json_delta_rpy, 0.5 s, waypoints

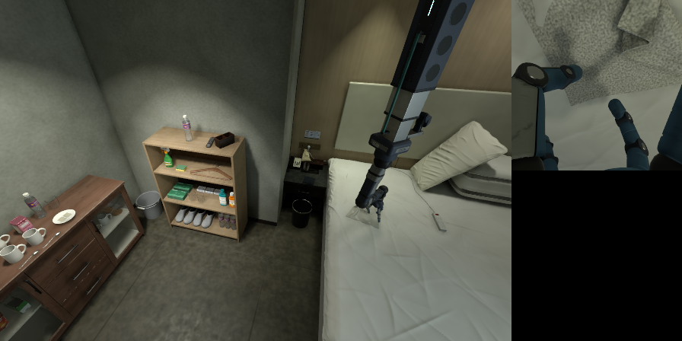R 186 39 71, -2 0 -100, 93 -38 -2, 50, tips 0 -33 146, 114 0 129, 0 33 147, -113 0 131. Base. Camera -1243 -866 1529, 29 75 -60, 93 -37 0

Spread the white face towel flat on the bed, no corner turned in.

{"arm": {"position": {"x": 2.8, "y": 13.2, "z": -4.2}, "rotation": {"roll": 0.1, "pitch": -3.5, "yaw": 20.2}, "grip": 0.34, "thumb": {"thumb_x": 0.0, "thumb_y": -0.1, "thumb_z": 0.0}, "index": {"index_x": 0.1, "index_y": 0.0, "index_z": -0.1}, "middle": {"middle_x": 0.0, "middle_y": 0.3, "middle_z": 0.0}, "ring": {"ring_x": -1.8, "ring_y": 0.0, "ring_z": -1.7}}, "base": {"forward": 0.1, "left": 0.2, "turn_left": 0.0}}
